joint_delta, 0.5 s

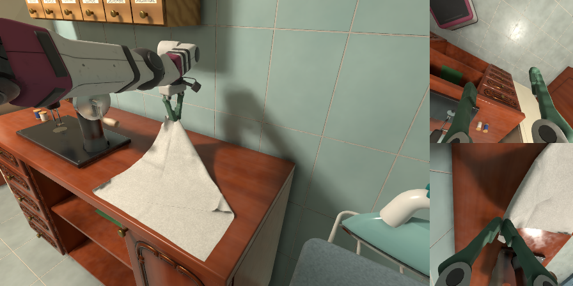R joints 56 49 26 -148 94 108, 538 -461 142, 2 0 -100, -70 72 -2, 2. L joints 54 46 54 -144 115 169, 532 383 208, 0 0 -100, 0 100 0, 100. Torso joints 750. Camera -233 -418 465, 85 -20 -49, -23 -97 1

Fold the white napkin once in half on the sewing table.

R435464460498215483498 L500500499500500499500
